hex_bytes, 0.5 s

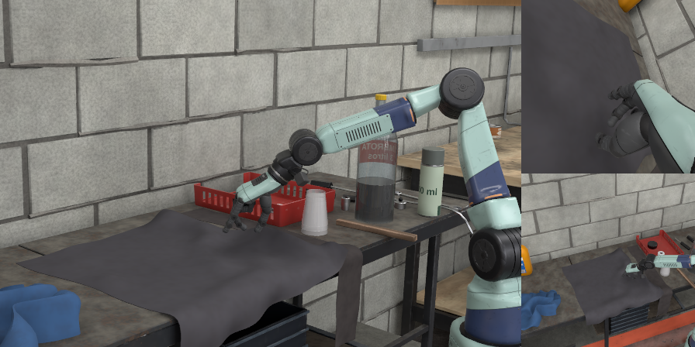R -14 545 1839, -10 98 18, -98 -6 -21, 39, tips 15 27 124, 21 104 125, 4 57 125, -10 40 66, -21 39 59. Camera 1524, 1 22 98, 100 -2 0

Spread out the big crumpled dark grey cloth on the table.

786A9380786E8EA98A99A800800800800800800800800800800800800800800800
